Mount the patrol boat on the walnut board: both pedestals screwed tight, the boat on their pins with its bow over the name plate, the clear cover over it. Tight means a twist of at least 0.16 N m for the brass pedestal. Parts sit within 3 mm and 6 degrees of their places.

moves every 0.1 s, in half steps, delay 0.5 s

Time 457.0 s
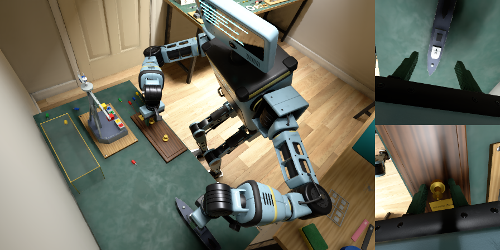C553 R491715406500600500421500438042e486671482 L546689289500600500425500434074e622645295

hold
R500500500500500500494
hold
hold
hold
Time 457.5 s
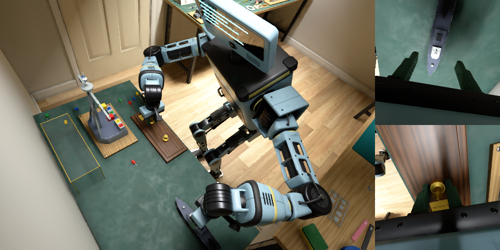C553 R491715406500600500421500438030e486671482 L546689289500600500425500434074e622645295

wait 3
R500500500500510500500
R500500500500540500500
R500500500500568500500
R500500500500576500500
R500500500500576500500
R500500498500578500500
R500500498500578500500
R500500500500578500500
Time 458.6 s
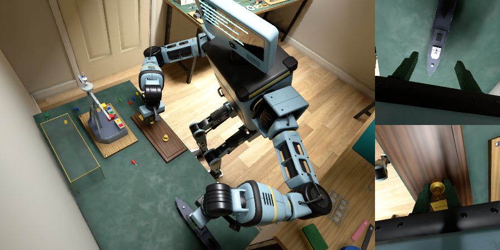C553 R491715406500600500414500450027e486672482 L546689289500600500425500434074e622645295

R500500500500580500500
R500500500500578500500
R500500500500578500500
R500500500500578500500
R500500500500578500500
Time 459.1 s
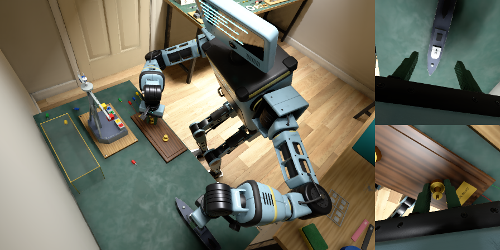C553 R491715406500600500402500521027e488677481 L546689289500600500425500434074e622645295

R500500500500578500500
R500500500500578500500
R500500500500578500500
R500500500500578500500
R500500500500578500500
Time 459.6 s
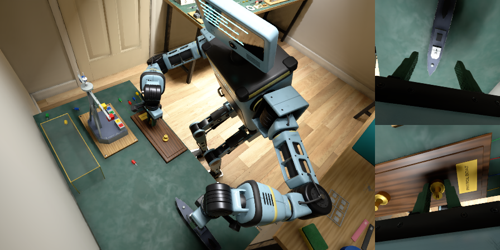C553 R491715406500600500443500582027e491683480 L546689289500600500425500434074e622645295

R500500500500578500500
R500500500500578500500
R500500500500578500500
R500500500500568500500
R500500500500538500500
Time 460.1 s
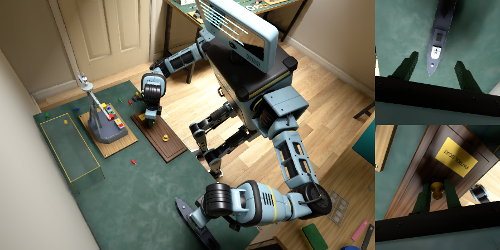C553 R491715406500600500513500599027e496689478 L546689289500600500425500434074e622645295

hold
hold
R500500500500500500515
hold
hold
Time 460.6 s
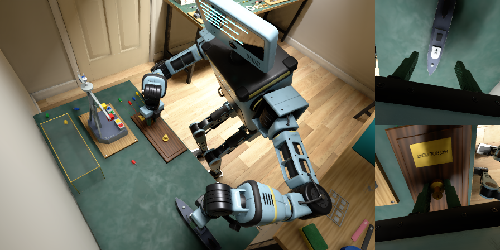C553 R491715406500600500572500570027e497690477 L546689289500600500425500434074e622645295

hold
hold
R500500500500488500500
R500500500500450500500
R500500500500416500500
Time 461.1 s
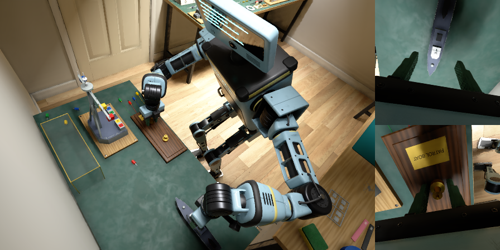C553 R491715406500600500579500562042e497690477 L546689289500600500425500434074e622645295

R500500500500404500500
R500500500500402500500
R500500500500402500500
R500500500500402500500
R500500500500404498500
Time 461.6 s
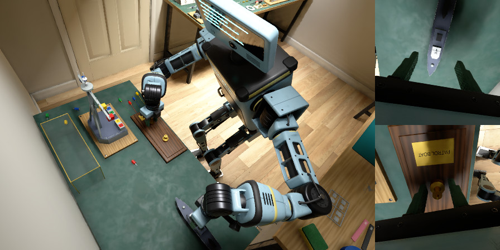C553 R491715406500600500561500579042e496689478 L546689289500600500425500434074e622645295

R500500500500402498500
R500500500500402500500
R502500500500402500500
R502498500500402500500
R500500500500402500500
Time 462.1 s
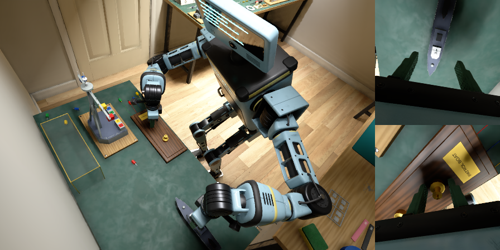C553 R491715406500600500472500596042e491683480 L546689289500600500425500434074e622645295

R498500500500404500500
R498500500500404500500
R500500500500402500500
R500500500500402500500
R500498500500420500500
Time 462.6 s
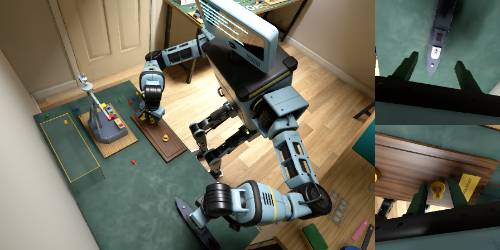C553 R491715406500600500406500534042e488677481 L546689289500600500425500434074e622645295

R500500500500460498500
R500500500500490500500
hold
hold
hold
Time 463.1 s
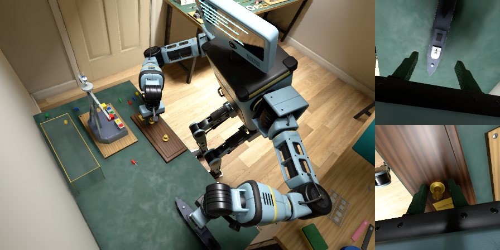C553 R491715406500600501415500447042e486672482 L546689289500600500425500434074e622645295

R500500500500500500494
hold
hold
R500500500500502500494
hold
R500500500500500500494
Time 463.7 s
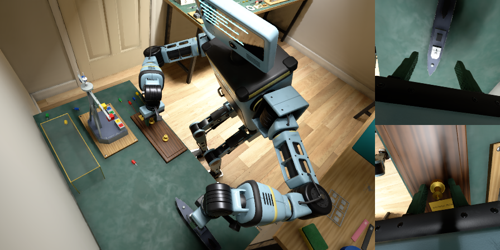C553 R491715406500600501421500438042e486671482 L546689289500600500425500434074e622645295

hold
R500500500500500500494
hold
hold
hold
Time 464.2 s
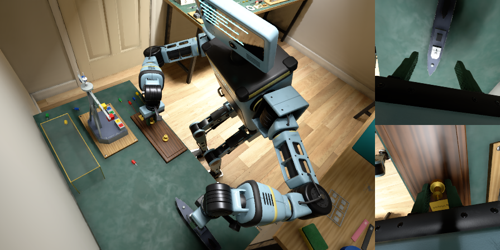C553 R491715406500600501421500439030e486671482 L546689289500600500425500434074e622645295

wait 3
R500500500500514500500
R500500500500546500500
R500500500500570500500
R500500500500578500500
R500500500500578500500
R500500500500578500500
R500500500500578500500
R500500500500578500500
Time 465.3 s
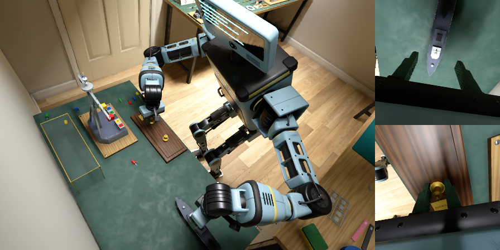C553 R491715406500600501413500452027e486672482 L546689289500600500425500434074e622645295

R500500500500578500500
R500500500500578500500
R500500500500578500500
R500500500500580500500
R500500500500578500500
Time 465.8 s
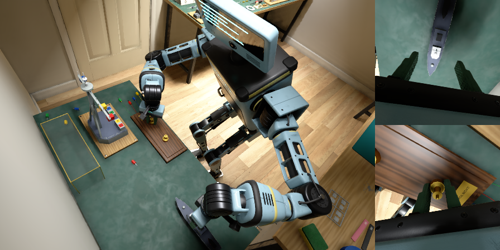C553 R491715406500600500403500524027e488677481 L546689289500600500425500434074e622645295

R500500500500578500500
R500500500500578500500
R500500500500578500500
R500500500500578500500
R500500500500578500500
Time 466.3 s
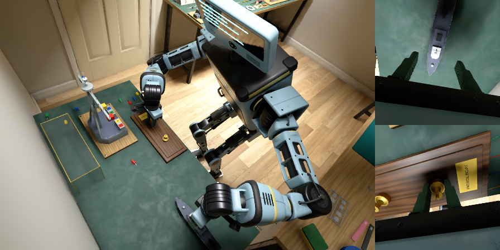C553 R491715406501600500445500584027e492683480 L546689289500600500425500434074e622645295

R502500500500578500500
R502500500500578500500
R500500500500578500500
R500500500500562500500
R500500500500532500500
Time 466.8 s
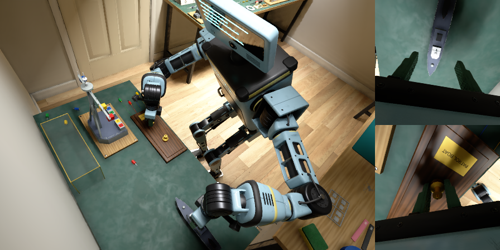C553 R491715406501600500517500599027e496690477 L546689289500600500425500434074e622645295

hold
hold
R500500500500500500515
hold
hold
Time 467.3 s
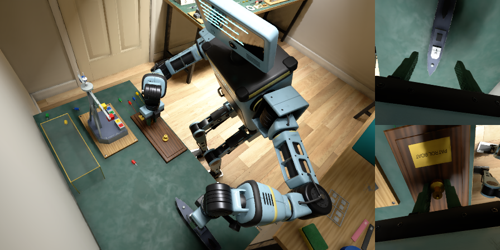C553 R491715406500600499576500564027e497691477 L546689289500600500425500434074e622645295

hold
hold
R500500500500480500500
R500500500500442500500
R500500500500414500500
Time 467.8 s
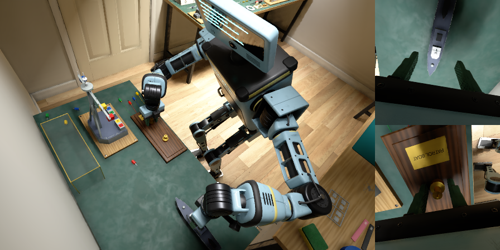C553 R491715406500600499579500561042e497690477 L546689289500600500425500434074e622645295

R500500500500404500500
R500500500500402500500
R500500500500404500500
R500500500500404500500
R498500500500402500500
R500500500500402498500
